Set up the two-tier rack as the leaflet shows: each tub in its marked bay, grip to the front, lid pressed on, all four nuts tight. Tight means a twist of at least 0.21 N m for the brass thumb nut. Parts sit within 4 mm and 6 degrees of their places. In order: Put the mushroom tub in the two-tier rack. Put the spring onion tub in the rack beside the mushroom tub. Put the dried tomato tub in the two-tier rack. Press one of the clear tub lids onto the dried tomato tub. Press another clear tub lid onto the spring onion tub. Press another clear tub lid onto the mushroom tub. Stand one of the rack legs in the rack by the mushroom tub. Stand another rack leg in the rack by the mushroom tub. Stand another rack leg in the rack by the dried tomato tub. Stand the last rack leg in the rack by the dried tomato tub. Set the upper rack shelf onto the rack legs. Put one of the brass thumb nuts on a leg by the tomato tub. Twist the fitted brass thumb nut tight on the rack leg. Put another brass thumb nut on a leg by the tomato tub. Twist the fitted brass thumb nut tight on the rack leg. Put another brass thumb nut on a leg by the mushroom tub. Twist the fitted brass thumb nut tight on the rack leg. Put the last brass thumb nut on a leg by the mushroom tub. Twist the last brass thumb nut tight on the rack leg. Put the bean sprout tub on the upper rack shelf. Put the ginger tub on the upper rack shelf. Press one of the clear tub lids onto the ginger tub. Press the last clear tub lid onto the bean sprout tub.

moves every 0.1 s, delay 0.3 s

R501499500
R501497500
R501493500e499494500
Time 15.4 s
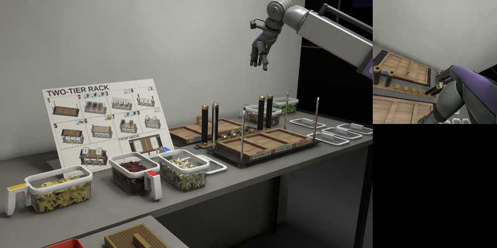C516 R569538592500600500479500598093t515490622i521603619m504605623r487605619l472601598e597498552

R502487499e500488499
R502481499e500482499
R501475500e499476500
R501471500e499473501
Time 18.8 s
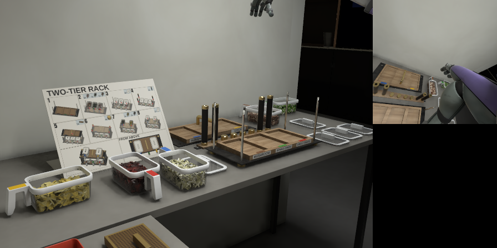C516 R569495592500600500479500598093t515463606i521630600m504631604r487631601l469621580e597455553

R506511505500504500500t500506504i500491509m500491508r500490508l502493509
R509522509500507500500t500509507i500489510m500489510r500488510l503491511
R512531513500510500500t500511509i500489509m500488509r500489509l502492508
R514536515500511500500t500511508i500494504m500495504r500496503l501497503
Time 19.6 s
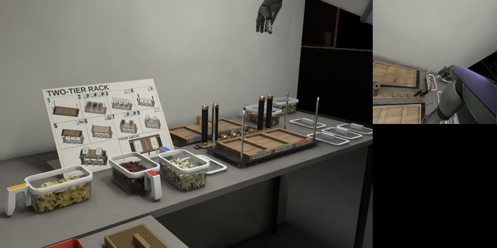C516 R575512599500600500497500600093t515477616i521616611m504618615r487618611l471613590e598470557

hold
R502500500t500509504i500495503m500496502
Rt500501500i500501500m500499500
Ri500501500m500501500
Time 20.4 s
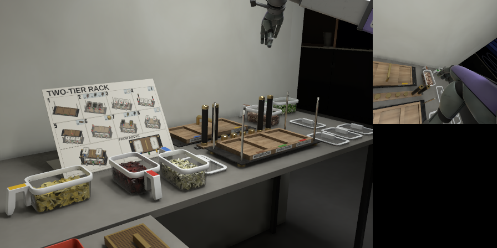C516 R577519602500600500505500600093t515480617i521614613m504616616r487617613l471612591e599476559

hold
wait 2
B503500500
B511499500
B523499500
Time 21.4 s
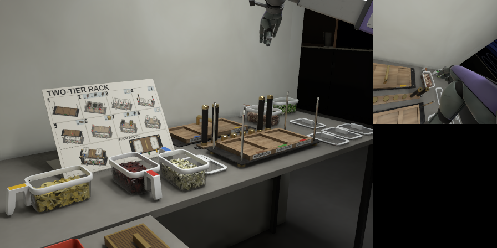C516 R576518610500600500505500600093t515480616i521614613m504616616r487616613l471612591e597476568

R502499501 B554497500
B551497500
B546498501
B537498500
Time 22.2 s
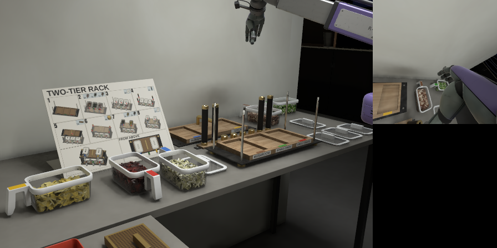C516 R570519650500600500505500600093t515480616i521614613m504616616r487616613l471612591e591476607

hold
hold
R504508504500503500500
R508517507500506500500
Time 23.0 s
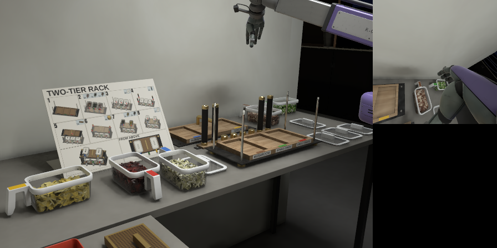C516 R572525654500600500512500599093t515480616i521614613m504616616r487616613l471612591e591482611

R516544519501514500500
R516544519501514500500
R516545519500514500500
R517544519500514500500
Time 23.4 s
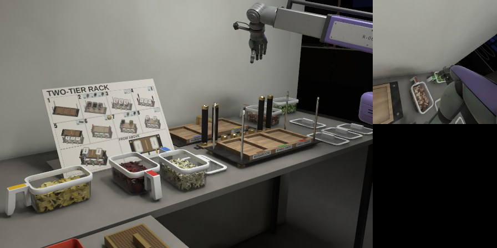C516 R577542661500600500529500596093t515480616i521614613m504616616r487616613l471612591e592494616

R516544518500514500500
R516545519501514500500
R516544519501514500500
R516543518500514500500
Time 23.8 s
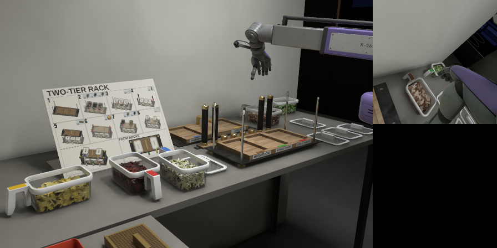C516 R584564670500600500550500586093t515480616i521614613m504616616r487616613l471612591e592514626

R516541518500513500500
R514539516500512500500
R511530512500510500500
R509520509500507500500
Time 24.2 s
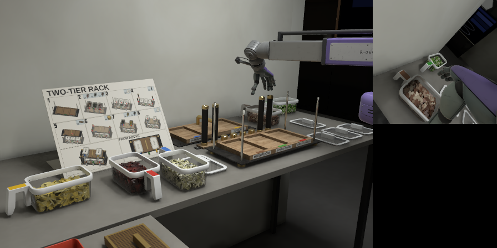C516 R591582678500600500567500574093t515480616i521614613m504616616r487616613l471612591e593530636

R505509504
R502502501
hold
hold
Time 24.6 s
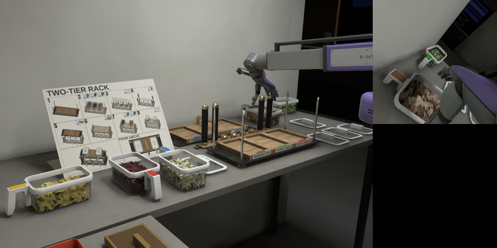C516 R594592682500600500574500567093t515480616i521614613m504616616r487616613l471612591e593539642

R500505498
R499511498
R499515498
R500515499t500502500i500497501m500499501r500498501l500498501
R501514499t500505502i500494503m500495503r500495503l500495504
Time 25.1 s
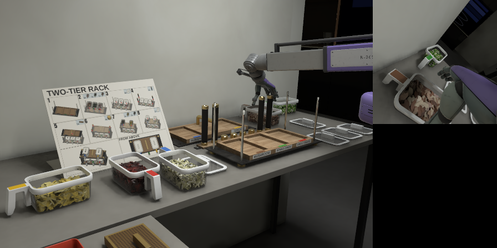C516 R594594681500600500574500567093t515480616i521614613m504616616r487616613l471612591e593541641

R501513500
R501508499m500495503r500496503l500495504
Ri500498502m500496503r500496503l500495504
Rt500501501i500498502m500496503r500496503l500495503
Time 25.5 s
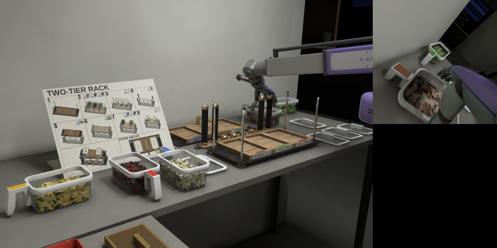C516 R594601681500600500574500567093t515482617i521611614m504613618r487614615l471609593e592547641

Rt500501501i500502499m500495503r500494503l500496503
Rt500503502m500494502r500498501l500496502
Rt500503502m500494501l500498501
Rt500504502m500495500l500498501
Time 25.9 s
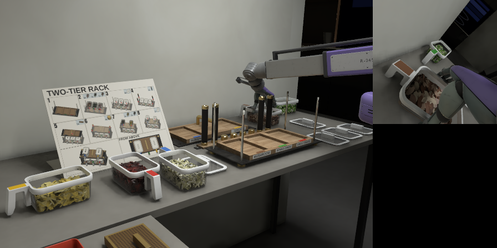C516 R594602681500600500574500567093t515485619i521609616m504608622r488610618l471603598e592547641

Rt500504502m500501500l501500500
Rt500501500m500499500r500498501
R501499500t500514502i500493502m500494501r500495502
Rt501531502i499486504m500489501r500493502
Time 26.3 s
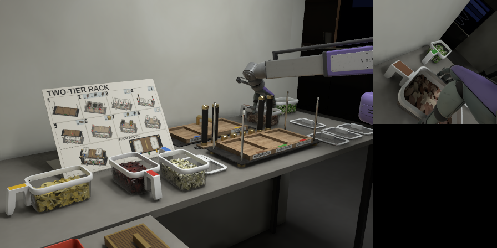C516 R594602681500600500574500567093t515488621i521611615m504605622r487609618l472600599e592547641

Rt502543500i499481505m500486501r500492503
Rm500485502r501492503
Rt501541500l500499501
Rr501491503
Rt500541499m501485501
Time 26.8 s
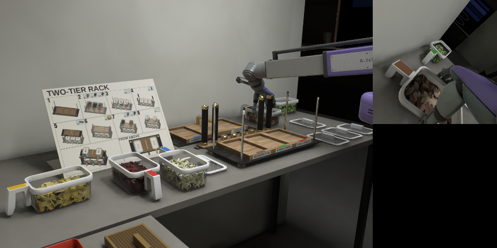C516 R593602681500600500574500567093t515491622i521605617m504604622r487608619l472600599e592547641

hold
hold
R501500500501501499500
hold
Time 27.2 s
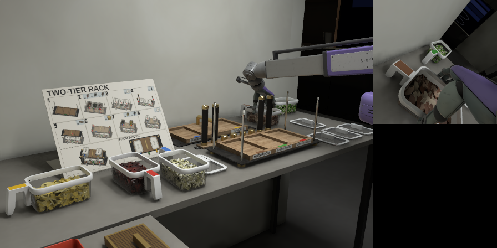C516 R593602681499600500574501567093t516492622i521605617m504604623r487607619l472599600e592547641

hold
Rt499540498i500485503m501484501
hold
hold
hold
Rt498540498
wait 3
R501490500501499499500
R502478501501497499500t497539498m501483501
R501465500500492500500
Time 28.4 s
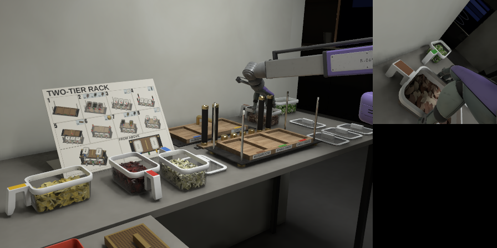C516 R593602681500600500574500567093t515492623i521605617m504604623r487608619l472599600e592547641

R501458499500486500500
R501455499500482500500
R502455499501481500500
R502455500500481500500
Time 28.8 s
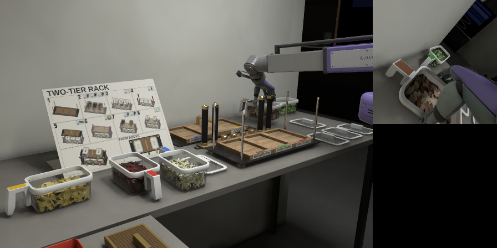C516 R593590681500600500566500575093t516493623i521606616m504605623r487608619l472599600e595537639

R502455500500482500500
R501455500500481500500
R501455499500481501500t496538499i500485504r501490503
R501457497500481501500
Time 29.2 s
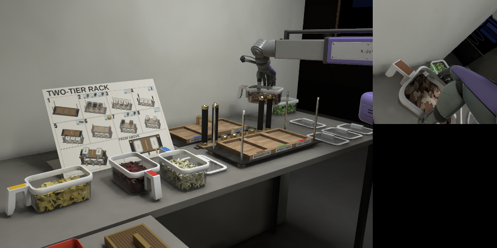C516 R594572682500600500543500590093t516493623i521606616m504605622r487608619l472599600e601521636

R500458496500481500500
R499463492500482500500
R498468488500482501500
R497473482500481501500
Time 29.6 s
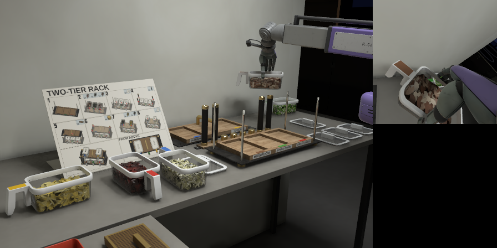C516 R593554681500600500516500599093t515492623i521606617m504605623r488608619l472599600e608506633

R495477478500481500500
R493482473500481500500
R492487469500481500500
R491492464500481501500
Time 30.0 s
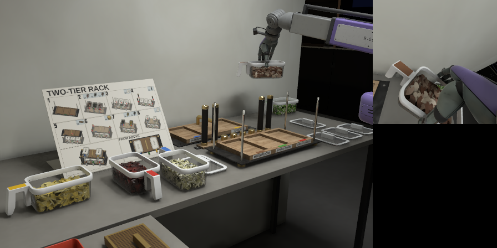C516 R591543674500600500489500599093t514492623i521605617m504604623r488607619l472599600e614497628

R489495461500482501500
R488497459499482500500
R488499458499481500500
R488499458499481500500
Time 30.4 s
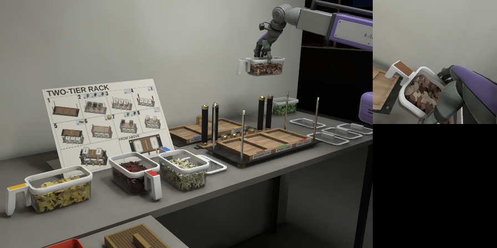C516 R587539660500600501462499593093t514492623i521605617m504604623r488607619l472599600e617494617

R489499458499481500500
R489499458499481500500
R488500458499481501500
R488502459499481501500
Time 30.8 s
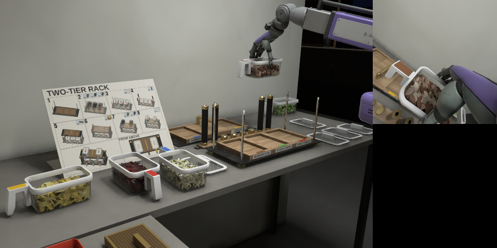C516 R581539643501600500438500579093t514492623i521605617m504604623r488607619l472599600e618494606

R489505461499481500500
R489508462499481500500
R489512462499481500500
R490516463499481500500
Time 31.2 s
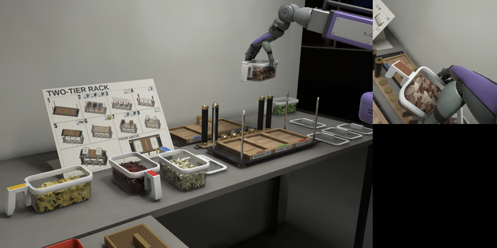C516 R576541626500600501419500559093t514492623i521605617m504604623r488607619l472599600e619496596

R491519465499481500500t498538499m501482502
R491521467499481500500
R491524468499481500500
R491527469499481500500
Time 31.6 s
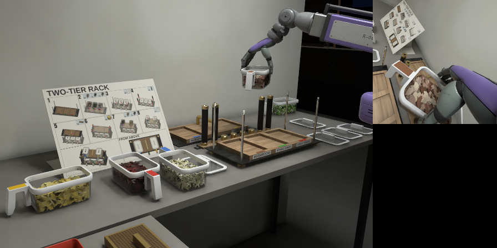C516 R571547611500600501406500534093t514492623i521605617m504604623r488607619l472599600e618501589

R491529469499481500500
R492528470499482500500
R492528469499481500500
R492529469499481500500
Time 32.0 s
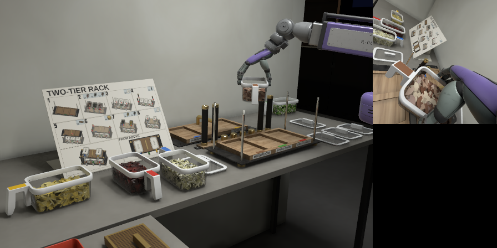C516 R566558598500600501400500507093t514492623i521605617m504604623r488607619l472599600e615510585

R491529469499481500500
R491529469499481500500
R491529469499481500500t499537499m500482501r500490503
R492529468499481500500
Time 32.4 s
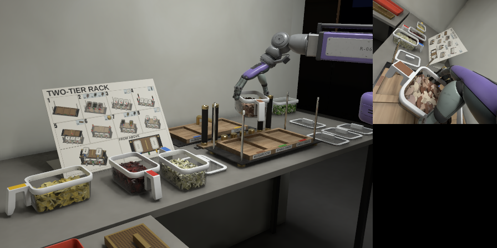C516 R562571585500600501402500480093t514492623i521605617m504604623r488607619l472599600e610520581

R492528469500481499500
R492526472500483499500
R493522476499486500500r501492503
R497513486499491500500
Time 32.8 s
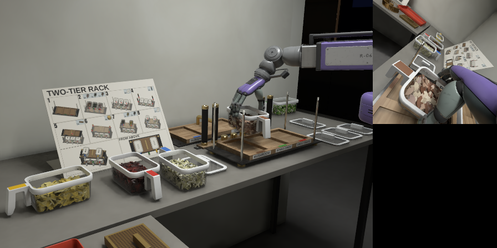C516 R558583572500600501411501453093t515492623i521605617m504604623r487607619l472599600e603530576

R500504494
Ri500486503r501490503
hold
hold
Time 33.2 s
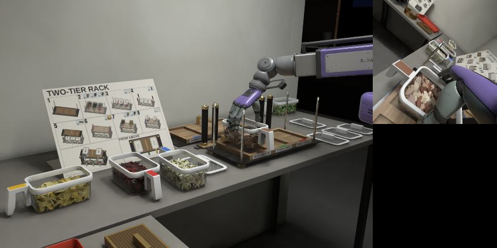C516 R556589566501600501419501441093t515492623i521605617m504604623r487608619l472599600e599535574

hold
hold
R501499501
Rt497537499m501482501
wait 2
R501503500
R502507499
R502509499
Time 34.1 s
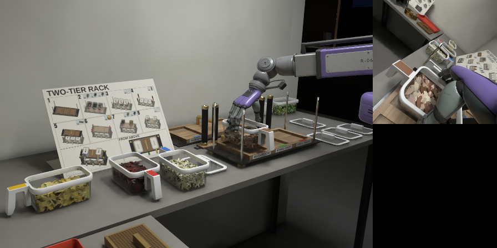C516 R556589566501600500419501442093t515492623i521605617m504604623r487607619l472599600e599535574

R502510499t497528501i500490503m501486502r500493502
R501509500t499509501i500497501m500495501r500498501
R501506500t500499500i500501500m500501500r500501500
R501502500l500501500
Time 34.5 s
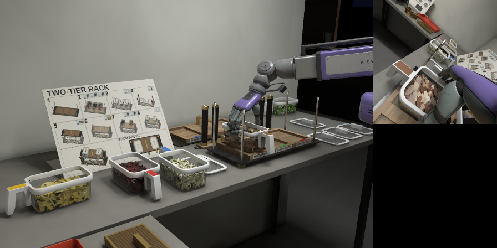C516 R556594565501600500419501442093t515492623i521605617m504604623r487607619l472599600e599539574

R501500500t500500499i500501499m500501500r500502499
Rt500500499r500502499l500502499
Rt500498498i500503497m500503498r500502498l500503498
Rt500493496i500506496m500507495r500505496l500506496
Rt499493496i500507496m500507495r501501498l500507495
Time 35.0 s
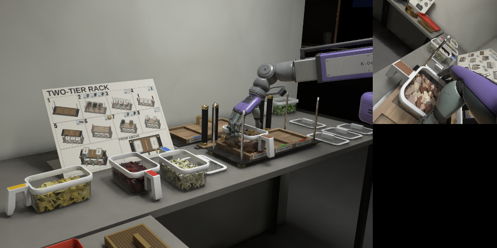C516 R556595565500600500419500442093t515489622i521607616m504606623r487610618l472599600e599540574

Rt499495498m500505498l500507495
Ri500502500r500501499
Ri500500501r500501499
R501494500
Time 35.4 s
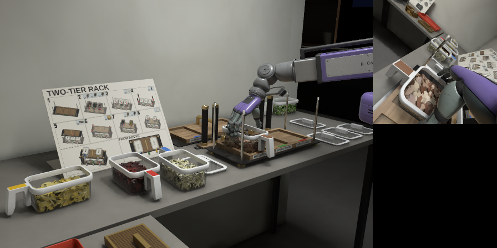C516 R556595565501600500419501442093t515483618i521613612m504613618r488613616l472606595e599540574

R501486500i500498502
R501480500i500498502
R501478500i500498502
R501484500
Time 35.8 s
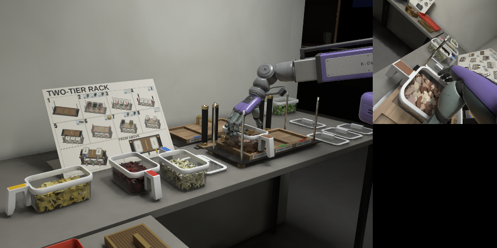C516 R556594565501600500419501442093t515481618i521614613m504614619r488613615l472609593e599538574

R501492500i500499500
hold
hold
hold
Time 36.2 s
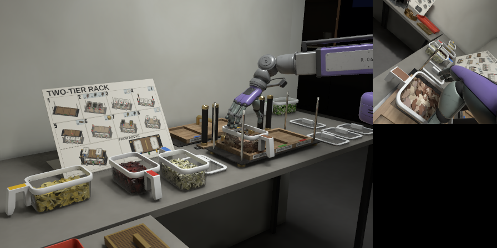C516 R556587565501600501419501442093t515482618i521612615m504614619r488613615l472609593e599533574

hold
Rt501501500i500499501m501499500r500499500
Rt501503502i501496503m501497501r499483504l500493504
Rt501506503i502494504m502494503r500448499l501472511
Rt502507504i502493504m502493504r502426476l506440501
Rt501506502i502495502m502494503r504437462l508434481
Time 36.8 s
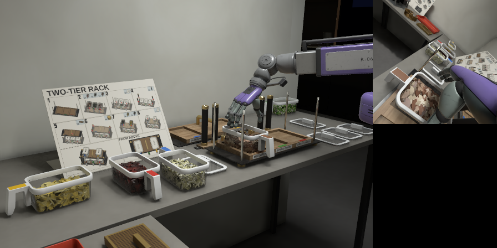C516 R556587565501600500419501442093t515483618i521611615m504613619r488610616l472608594e599533574

Rt499503501r503466464l508451469
Rr501491485
Rt499500500r501499497
R501497501500501500500t500504500i500498500m500498500r501499496l502498494
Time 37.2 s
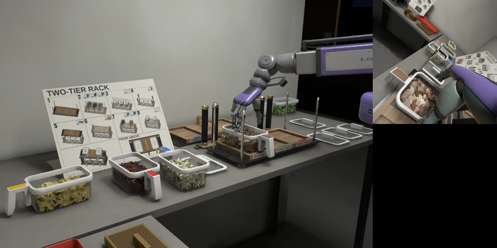C516 R556587565501600500419501442093t516490622i524604619m506606623r490534586l479539585e599533574

R501487502499506500500t500507500i500495501m500494500
R501475503499513500500t500510500i500493502m500491500r500499496
R503470506499517500500t500511500i500491503m500489500
R504472509499518499500t500505500i500490503m500489500
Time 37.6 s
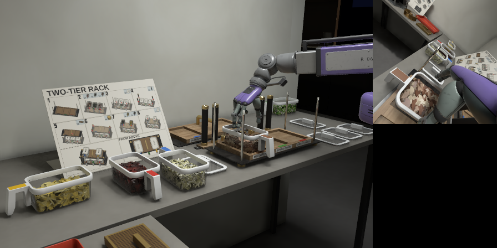C516 R556585566501600500417501445093t515493622i524601619m507603623r492532580l482532571e600532574

R506475513499518499500t500505500m500495500
R506477517500519500500t500504500i500498500m500496500
R508482521500519500500i500498500
R508486524499519500500t500508501i500496501m500495500r500499498l501500499
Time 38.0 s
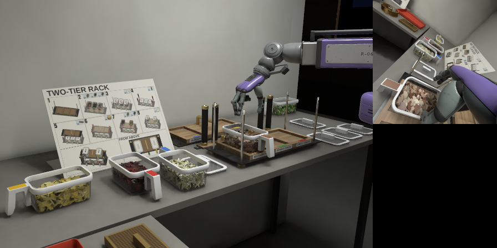C516 R558573569502600498405501467074t515502622i524591623m507591623r491532579l482532570e605522572

R508490529499519500500t500499500i500499500m500499500r500500499l500501500
R508494534500518500500t500499500
R509497537500518500500
R511499538500519500500
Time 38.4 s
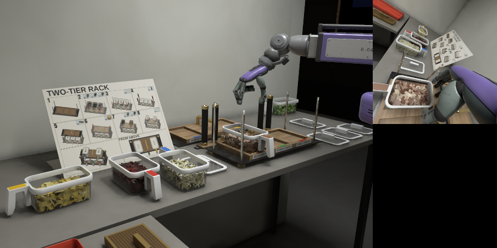C516 R561567579501600496400501495064t515508622i524588623m507588623r491531578l482532570e610518574

R513499538499519500500l501500501
R514500537500519501500
R515500537500519500500
R517500536500519500500
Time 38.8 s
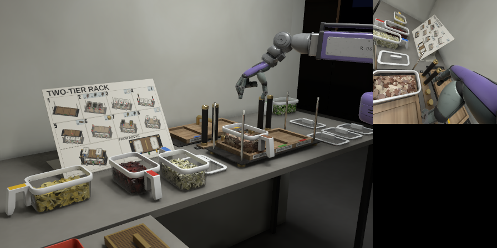C516 R565566595499600494402501522068t515506622i524589623m507589623r491532578l482533570e614517581

R517499535500519500500
R518500534500519500500
R518500534500519500500
R517500535500519501500
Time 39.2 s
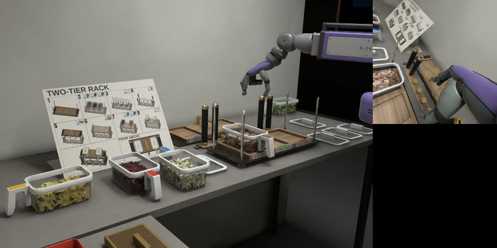C516 R571566610497600494412501547068t515506622i524589623m507589623r491532578l482532570e619517588

R516499536500519501500
R515500536500518500500
R514500537500518500500
R514500537500519500500
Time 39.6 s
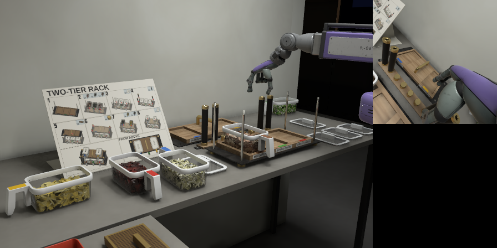C516 R578566624494600494428500570068t515506622i524589623m507589623r491532578l482532570e622517594

R514500536500519501500
R514500536501519501500
R514500536501519500500
R514499536500519500500
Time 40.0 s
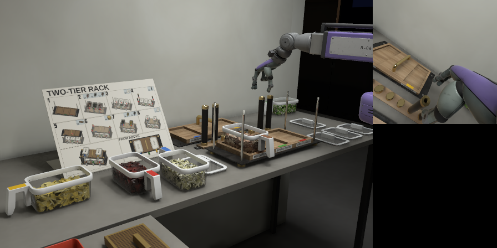C516 R583566638492600494446501584068t515506622i524589623m507589623r491532578l482532570e623517600

R515499537500519500500
R514500536501519500500
R514500536501519501500
R514500536500519501500
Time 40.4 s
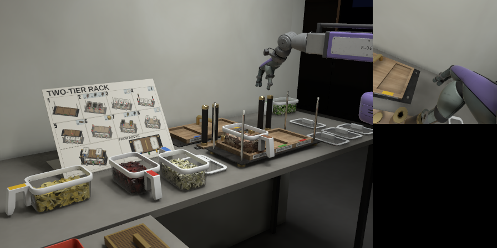C516 R589566655489599497475501597068t515506622i524589623m507589623r491532578l482532570e622517612

R514500536500519500500
R514501536501519500500
R514503535501519501500
R514505534501519501500
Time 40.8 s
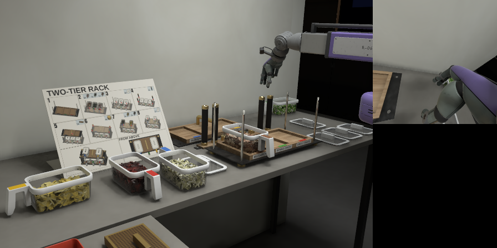C516 R595567670487599499502501600068t515506622i524589623m507589623r491532578l482532570e620518623

R513507533501519500500
R512509532501519500500
R512512532501519500500
R512515531501518501500
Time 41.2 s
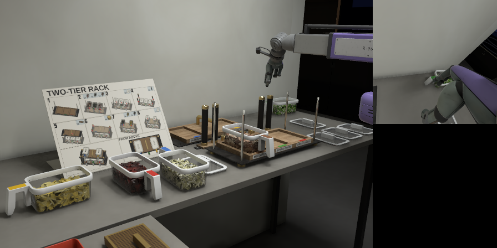C516 R600569685487599504529500596068t515506622i524589623m507589623r491532578l482532570e617520635

R512517530501519501500
R512518529501519500500
R511521528501519500500
R511522528501519501500
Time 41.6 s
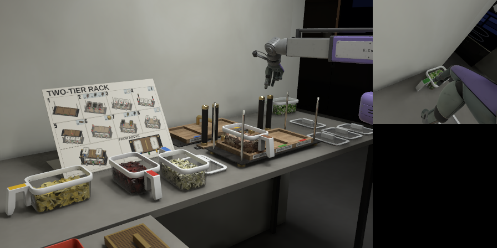C516 R605575699487599508554500584068t515506622i524589623m507589623r491532578l482532570e614525648

R511522528501519501500
R511522528501518500500
R510519525501516500500
R508515519501513500500
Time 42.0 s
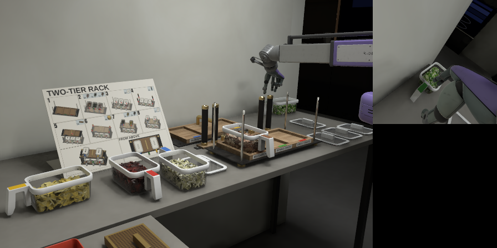C516 R609584709489599512573500569068t515506622i524589623m507589623r491532578l482532570e611531659

R505508510501508500500
hold
hold
R501498500
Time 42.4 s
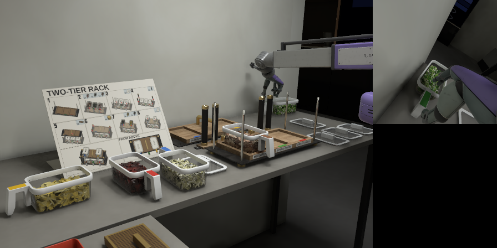C516 R613592719491598515586500551068t515506622i524589623m507589623r491532578l482532570e608540673

hold
hold
hold
R501498498
